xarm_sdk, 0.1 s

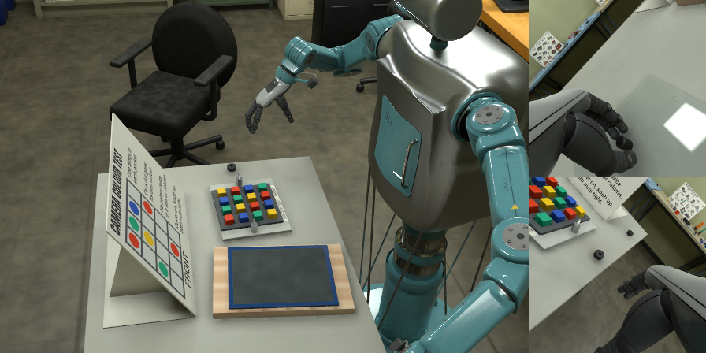R 353 -323 78, -11 0 -99, 99 0 -11, 96, tips 15 -12 123, 21 106 124, 4 106 125. L 526 590 20, 0 0 -100, -98 22 0, 26, tips 15 -26 124, 24 -67 125, 7 -68 125. Base. Camera 837 1112 1024, -25 -76 -60, -95 30 2
right.set_servo_cartesian([352.9, -322.7, 77.7, -173.8, -0.1, 90.1])
right.set_gripper_position(850)
right.move_thumb(15.0, -12.0, 123.1)
right.move_index(21.2, 105.7, 124.2)
right.move_middle(4.0, 106.3, 125.3)
left.set_servo_cartesian([525.8, 590.0, 20.2, 180.0, 0.0, -102.6])
left.set_gripper_position(228)
left.move_thumb(15.2, -26.5, 124.0)
left.move_index(23.7, -66.7, 125.1)
left.move_middle(6.6, -67.7, 125.0)
base.move(0.0, 0.0, 0.0)

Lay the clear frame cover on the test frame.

right.set_servo_cartesian([352.7, -322.5, 77.4, -173.8, -0.1, 90.1])
right.move_index(21.2, 105.6, 124.3)
left.set_servo_cartesian([525.8, 590.2, 20.1, 180.0, 0.0, -102.6])
left.set_gripper_position(160)
left.move_thumb(15.2, -30.4, 124.0)
left.move_index(23.7, -62.7, 125.0)
left.move_middle(6.6, -63.5, 124.9)
base.move(0.0, 0.2, 0.0)
